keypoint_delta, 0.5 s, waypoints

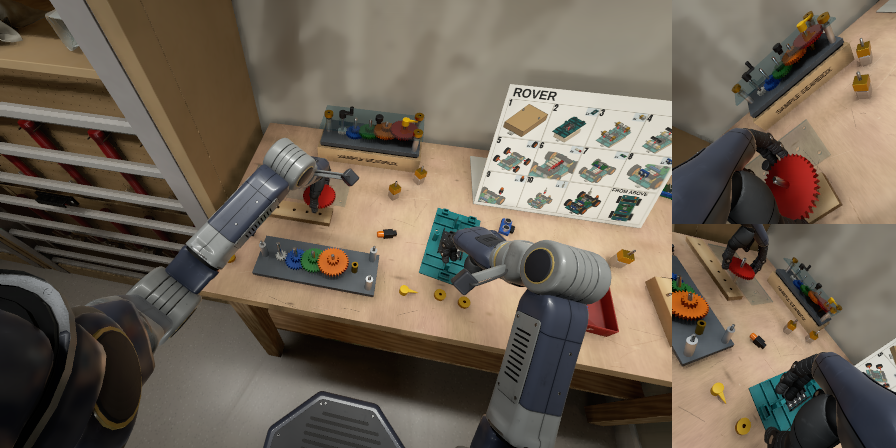R 231 550 277, 0 100 0, -22 0 98, 38, tips 15 21 124, 24 73 125, 6 74 125, -10 40 66, -21 39 59. L -41 589 497, -1 100 0, -21 0 -98, 72, tips 15 -5 125, 23 -91 125, 6 -92 125, -10 -42 57, -21 -42 51. Base. Head 12 55. Camera 685, 0 82 57, 100 0 0

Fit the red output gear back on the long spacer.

R500500500501500496500500504t500500500i500500500m500500500r500500500l500500499 L508470484502500515496500486t501479499i499511500m501511499r500501501l500500500 E500500
